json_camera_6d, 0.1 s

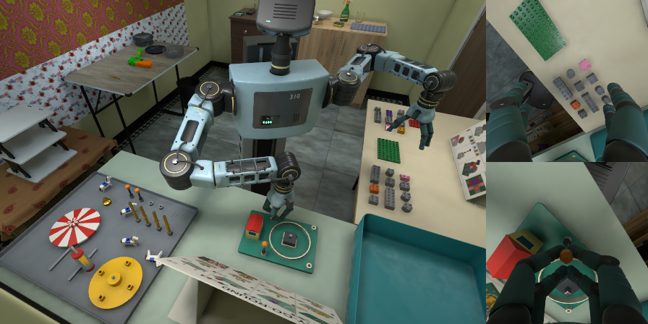R 117 177 874, -4 74 67, 88 -29 37, 2, tips 18 -9 130, 19 9 129, -19 5 132, -19 -5 132. L 637 -102 983, -1 73 68, 54 58 -61, 112, tips 19 66 131, 19 -66 131, -19 -66 131, -19 66 131. Base. Camera 1575, 1 -73 -69
{"right": {"position": [0.117, 0.177, 0.874], "rotation": [-0.469, -0.607, 0.642, 0.883, -0.292, 0.368], "gripper": 0.002, "thumb": [0.018, -0.009, 0.130], "index": [0.019, 0.009, 0.129], "middle": [-0.019, 0.005, 0.132], "ring": [-0.019, -0.005, 0.132]}, "left": {"position": [0.637, -0.102, 0.983], "rotation": [0.844, -0.358, 0.399, 0.536, 0.583, -0.610], "gripper": 0.112, "thumb": [0.019, 0.066, 0.131], "index": [0.019, -0.066, 0.131], "middle": [-0.019, -0.066, 0.131], "ring": [-0.019, 0.066, 0.131]}, "base": [0.000, 0.000, 0.000]}

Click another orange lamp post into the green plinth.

{"right": {"position": [0.117, 0.181, 0.878], "rotation": [-0.469, -0.608, 0.641, 0.883, -0.292, 0.368], "gripper": 0.000, "thumb": [0.018, -0.002, 0.126], "index": [0.019, -0.003, 0.125], "middle": [-0.019, -0.013, 0.122], "ring": [-0.019, 0.013, 0.123]}, "left": {"position": [0.637, -0.102, 0.983], "rotation": [0.844, -0.359, 0.398, 0.536, 0.583, -0.611], "gripper": 0.112, "thumb": [0.019, 0.066, 0.131], "index": [0.019, -0.066, 0.131], "middle": [-0.019, -0.066, 0.131], "ring": [-0.019, 0.066, 0.131]}, "base": [0.000, 0.000, 0.000]}
